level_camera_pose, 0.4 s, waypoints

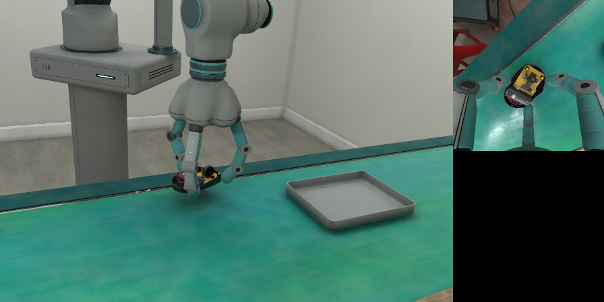R -18 340 678, 0 100 0, 73 0 -69, 72, tips 0 -47 179, 39 23 179, -39 22 178. Camera 388, 3 39 92, 100 -8 0
R496585419500600500573500431072t500500500i500500500m500500500

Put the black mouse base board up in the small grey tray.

R499584420500600500573500431057t500508499i496494499m503496499
